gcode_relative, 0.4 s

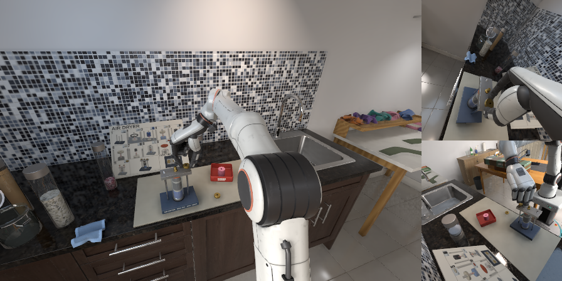R 640 100 197, -1 0 -100, 30 95 0, 11, tips 21 43 176, 22 88 178, 9 62 102, -14 57 91, -30 56 82. Camera 31 136 618, 86 -20 -46, -23 -97 0

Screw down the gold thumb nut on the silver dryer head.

G91 G1 X0.4 Y-0.7 Z-0.4 A-0.1 B0.1 C-28.2 S0.0
M100 (thumb) -0.3 2.6 -1.4
M100 (index) -0.2 -1.8 -0.5
M100 (middle) 0.1 0.4 -5.4
M100 (ring) 0.1 1.2 -4.7
M100 (little) -0.6 2.1 -3.5
